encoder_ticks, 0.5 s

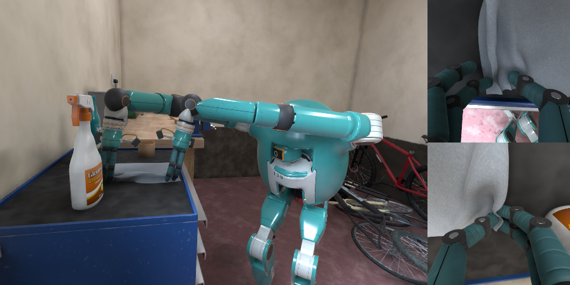R joints 118 72 -78 56 95 -85 -36, 683 -416 21, 17 -2 -99, 68 73 11, 0, tips 0 -8 146, 12 5 147, -12 5 147. L joints 139 -13 -74 18 -91 80 -76, 539 -287 19, 23 -15 -96, -73 -68 -7, 30, tips 0 21 145, 12 -38 147, -12 -15 146. Torso joints 317. Camera 1120 220 289, -84 -50 -20, -52 85 5
3387,2866,1155,2682,3132,1087,1640,0,0,-8,146,12,5,147,-12,5,147,3634,1900,1202,2255,1018,2961,1182,30,0,21,145,12,-38,147,-12,-15,146,317

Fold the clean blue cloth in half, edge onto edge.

3387,2866,1155,2680,3133,1087,1638,0,0,-2,144,12,0,145,-12,0,145,3649,1850,1191,2172,1011,2965,1146,32,0,20,145,12,-38,147,-12,-21,146,317
